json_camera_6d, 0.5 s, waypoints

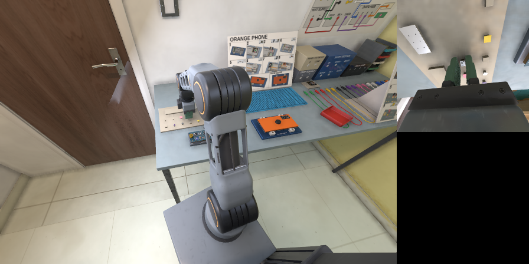R -51 -89 744, 0 64 77, 23 75 -62, 15. Base. Head -27 51. Camera 545, 0 -64 -77
{"arm": {"position": [-0.051, -0.089, 0.744], "rotation": [0.974, -0.177, 0.144, 0.229, 0.752, -0.619], "gripper": 0.015}, "base": [0.000, 0.000, 0.000], "head": [-0.478, 0.882]}

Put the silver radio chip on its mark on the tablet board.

{"arm": {"position": [-0.051, -0.088, 0.744], "rotation": [0.973, -0.177, 0.145, 0.229, 0.752, -0.618], "gripper": 0.008}, "base": [0.000, 0.000, 0.000], "head": [-0.476, 0.880]}
